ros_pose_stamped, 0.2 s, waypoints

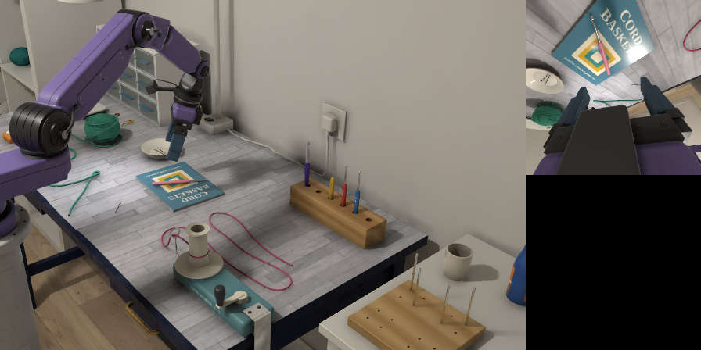R 532 244 125, -27 16 -95, -52 -86 0, 94. Camera -197 -964 813, 57 67 -48, 77 -64 2
pose: {position: {x: 0.5319, y: 0.2438, z: 0.1247}, orientation: {x: -0.952, y: 0.264, z: 0.152, w: 0.040}}
gripper: {position: 0.0940}

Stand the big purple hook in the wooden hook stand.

finished: true
